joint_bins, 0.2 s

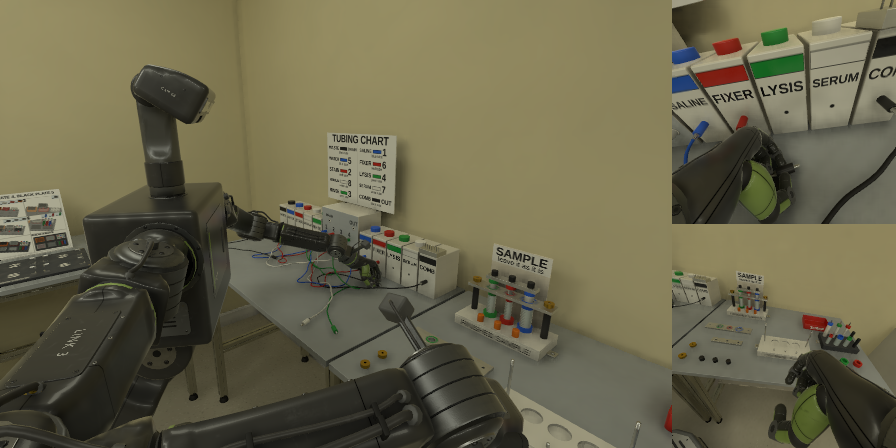R joints 72 90 -71 102 118 -55 -3, 426 -373 1068, -11 42 -90, 97 26 0, 17, tips 17 24 107, 17 69 107, 6 43 74, -10 40 66, -21 39 60. L joints 26 62 -39 83 35 -41 84, 550 467 848, 32 -29 -90, -68 -73 -1, 1, tips 17 -34 106, 19 -57 108, 7 -44 64, -10 -41 57, -21 -40 52. Torso joints 472. Base. Camera 236 -713 1445, 14 95 -28, 99 -15 -1

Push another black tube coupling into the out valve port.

128 128 128 128 128 128 128 45 128 128 128 128 128 128 128 128 128 128 128 128 128 128 128 128 128 128 128 128 128 128 0 128 128 128 128 128 128 128 128 127 127 127 127 128 128 128 128 128 128 128
